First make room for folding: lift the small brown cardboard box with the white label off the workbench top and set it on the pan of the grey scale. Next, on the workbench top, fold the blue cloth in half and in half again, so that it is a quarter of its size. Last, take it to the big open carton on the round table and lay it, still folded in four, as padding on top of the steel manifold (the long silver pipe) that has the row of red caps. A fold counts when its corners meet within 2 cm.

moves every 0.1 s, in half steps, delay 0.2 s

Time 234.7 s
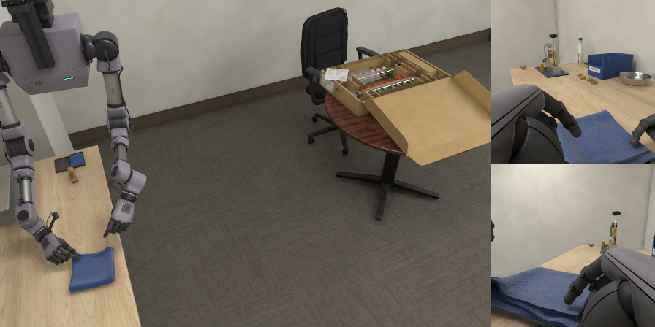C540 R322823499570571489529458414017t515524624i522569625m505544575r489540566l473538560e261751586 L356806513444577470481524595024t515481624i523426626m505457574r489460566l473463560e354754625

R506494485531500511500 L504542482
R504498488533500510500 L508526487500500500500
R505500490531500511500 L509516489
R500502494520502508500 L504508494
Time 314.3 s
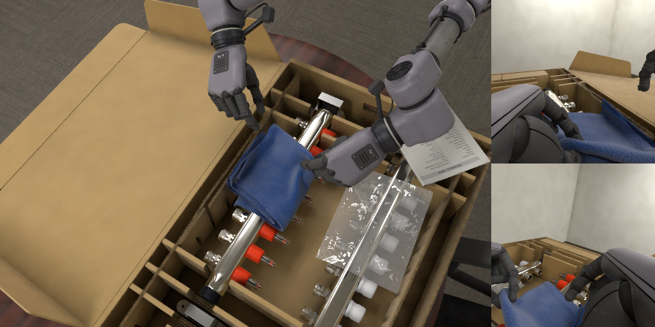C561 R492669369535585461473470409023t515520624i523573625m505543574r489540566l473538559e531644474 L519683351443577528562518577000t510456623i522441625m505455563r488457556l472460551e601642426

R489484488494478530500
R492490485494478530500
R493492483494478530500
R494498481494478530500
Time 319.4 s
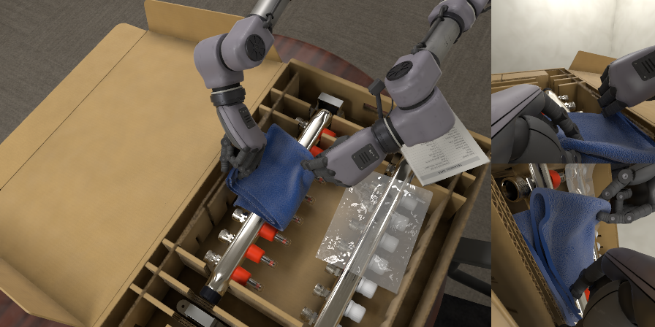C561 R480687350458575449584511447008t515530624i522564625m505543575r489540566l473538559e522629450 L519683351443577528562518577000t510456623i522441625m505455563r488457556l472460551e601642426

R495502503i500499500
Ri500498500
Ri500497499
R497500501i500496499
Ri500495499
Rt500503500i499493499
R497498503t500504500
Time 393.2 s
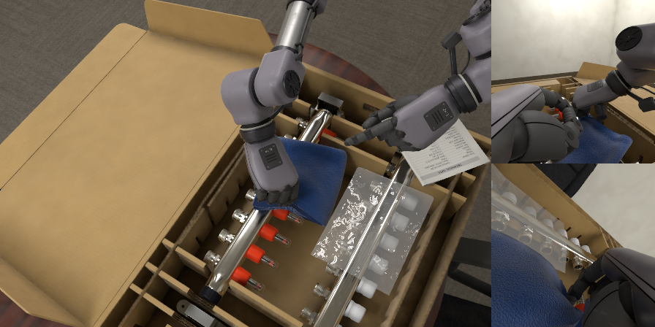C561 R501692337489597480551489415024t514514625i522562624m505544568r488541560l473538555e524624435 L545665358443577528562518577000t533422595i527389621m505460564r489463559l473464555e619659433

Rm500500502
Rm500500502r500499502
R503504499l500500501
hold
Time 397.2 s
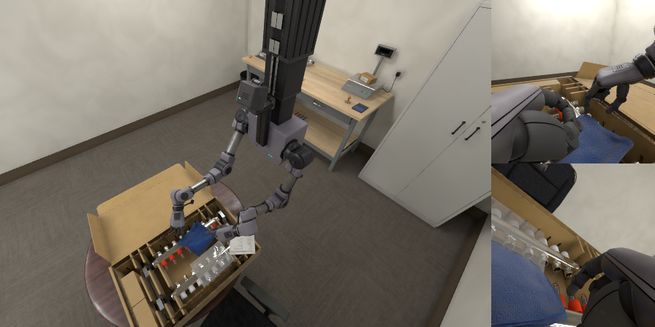C549 R409794377488595473520475405027t516520624i524582625m505544574r489540566l473538560e470749463 L464779372455577545583518552000t533422595i527389621m505460564r489463559l473464555e558773419

Rt501506500i501506500
Rt501506500i501506500
Rt501506500i501506500
Rt501507500i501506500
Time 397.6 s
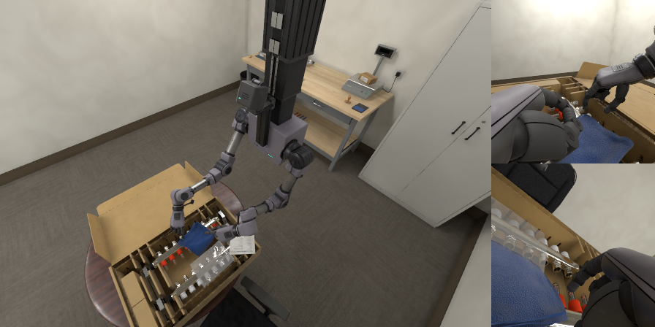C549 R409794377488595473520475405024t517527624i524588625m505544574r489540566l473538560e470749463 L464779372455577545583518552000t533422595i527389621m505460564r489463559l473464555e558773419

Rt501507499i500506499
Rt501507499i500506499
Rt501508499i500506499
Rt501507499i500505499
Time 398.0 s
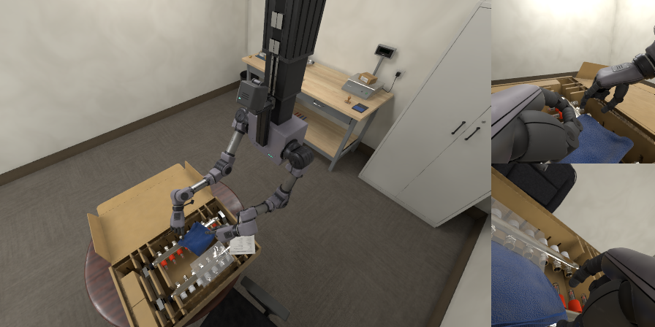C549 R409794377488595473520475405020t518535624i525596625m505544574r489540566l473538560e470749463 L464779372455577545583518552000t533422595i527389621m505460564r489463559l473464555e558773419

R500502500t501506499i501505499
R500508502498498502500i501505498
R502512504496494504500i500505498
R502516504496494504500i500505498
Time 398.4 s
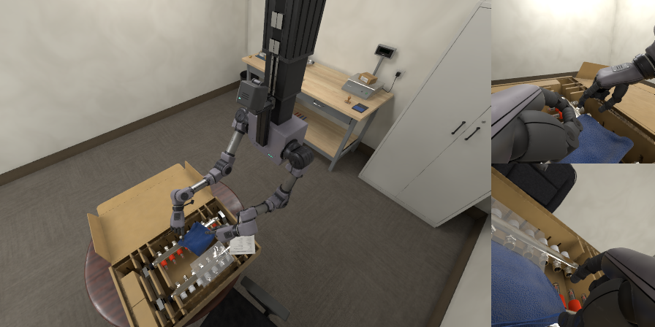C549 R409794377488595473520475405015t519543623i526603624m505544574r489540566l473538560e470749463 L464779372455577545583518552000t533422595i527389621m505460564r489463559l473464555e558773419

R502518504496494504500i500505498
R502522504498494504500i500505498
R504524506498494504500i500505498
R504524506498494504500i500505498
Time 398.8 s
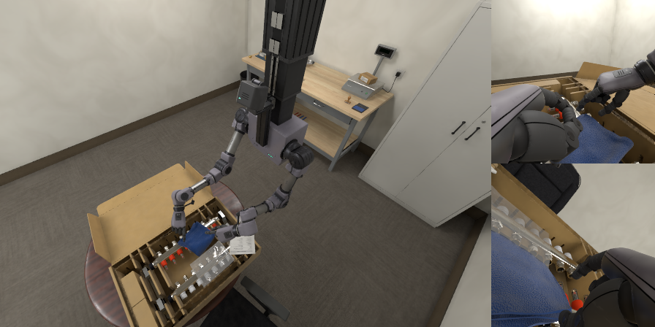C549 R409798377486594469525473407017t519544623i526609621m505544574r489540566l473538560e469750464 L464779372455577545583518552000t533422595i527389621m505460564r489463559l473464555e558773419

R502524506496492504500i500505498
R502522506496492504500i500505498
R500518504498494504500i500505498
R502516504i501505498
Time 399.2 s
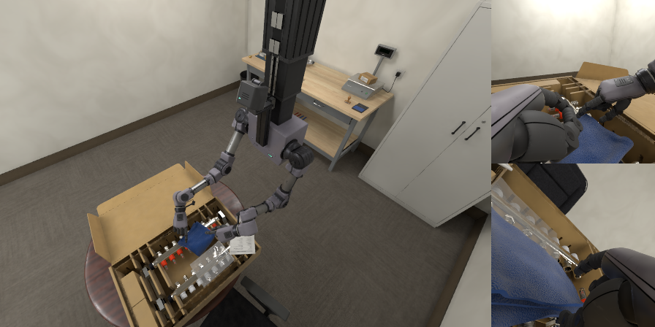C549 R410803378485593467530472409020t519544623i527615619m505544574r489540566l473538560e469751465 L464779372455577545583518552000t533422595i527389621m505460564r489463559l473464555e558773419

R502512502t500499500i501505497
R502510502t500498500i501505497
R500506500i501505497
R500504500i501505497
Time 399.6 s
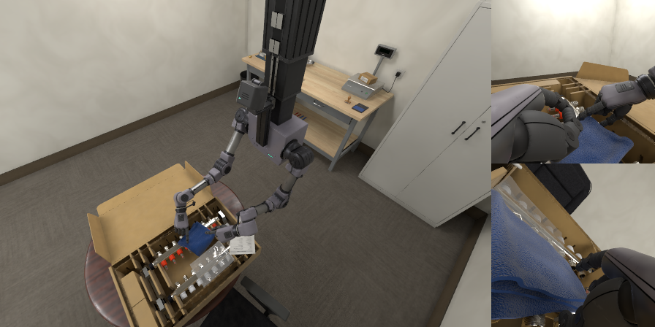C549 R410806379484593466532472409024t519544623i528622616m505544574r489540566l473538560e468751466 L464779372455577545583518552000t533422595i527389621m505460564r489463559l473464555e558773419

Rt500499500i501505497
Rt500499500
Ri500502498
Rt500499500i500502498
R500502500t499499500
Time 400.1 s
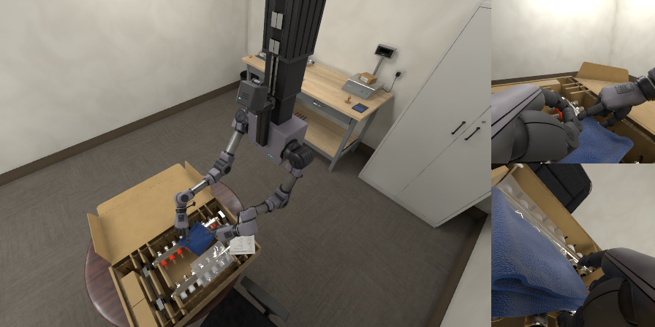C549 R410806379484593466532472409030t519542623i529630611m505544574r489540566l473538560e468751466 L464779372455577545583518552000t533422595i527389621m505460564r489463559l473464555e558773419

R498510500t499498500i500502498
R500516498t500499500
R502516496
R506510492i500502498
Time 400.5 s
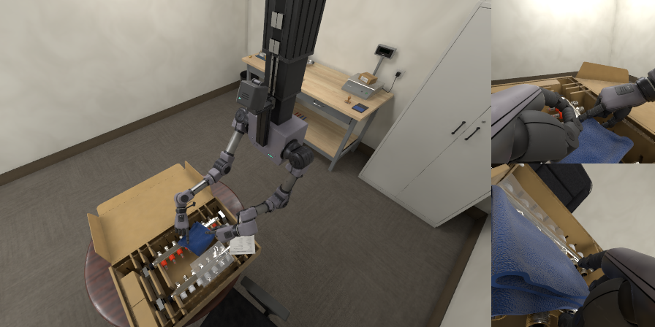C549 R410808379484593466532473409030t518540623i528627613m505544574r489540566l473538560e468751466 L464779372455577545583518552000t533422595i527389621m505460564r489463559l473464555e558773419

R510504488
R510500486t500501500i500502499
R508494488t500502500
R506488492
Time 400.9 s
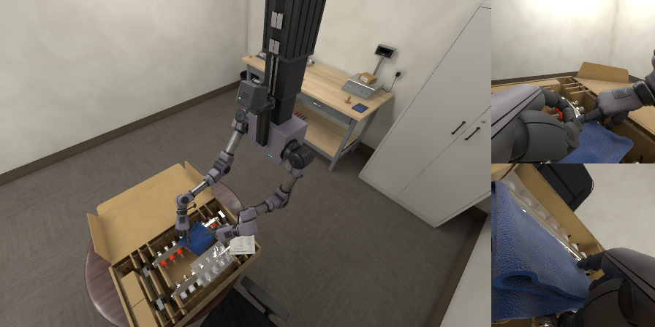C549 R412810377484593466532472409029t519540623i528626614m505544574r489540566l473538560e467750465 L464779372455577545583518552000t533422595i527389621m505460564r489463559l473464555e558773419

R504484494500498502500t500501500i500502499
R504482494500496504500t500499500i500502498
R504480490498494506500
R504484484498492508500
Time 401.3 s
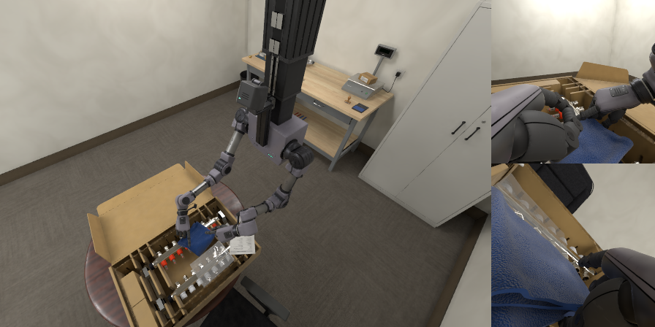C549 R413807376484593466533473410029t519542623i528629612m505544574r489540566l473538560e469750464 L464779372455577545583518552000t533422595i527389621m505460564r489463559l473464555e558773419

R504490480500492508500i500502498
R504494476500490510500i500502498
R504498472500490510500
R506500472500490510500i500502498
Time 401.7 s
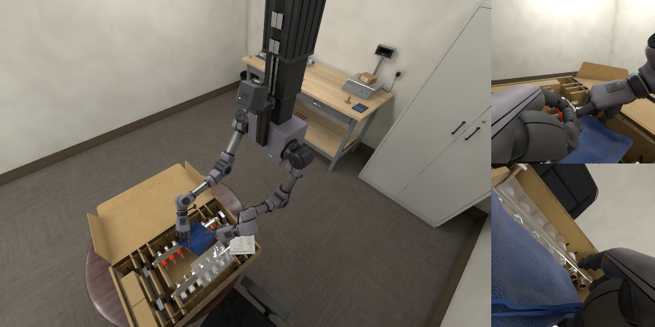C549 R413804372481591465539474412029t519541623i528626614m505544574r489540566l473538560e469748462 L464779372455577545583518552000t533422595i527389621m505460564r489463559l473464555e558773419

R506500476500492508500i500502499
R504502482498494506500t500501500
R500504490
R498506496500498502500i500502499
